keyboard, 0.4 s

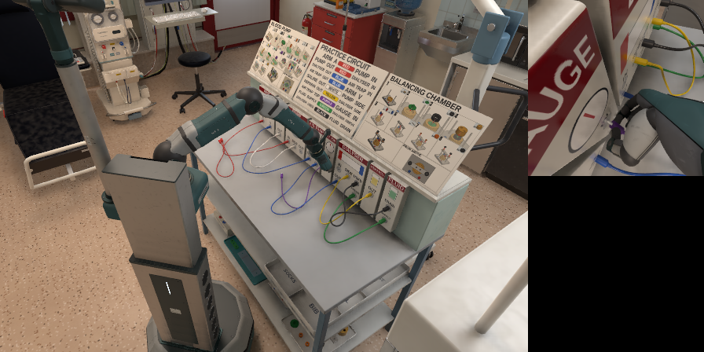R 286 1007 1301, 12 69 71, 46 60 -65, 0, tips 15 36 105, 19 57 108, 6 45 63. Base. Camera 1978, 0 64 77, 100 0 0

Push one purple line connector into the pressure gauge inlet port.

> r3 s1
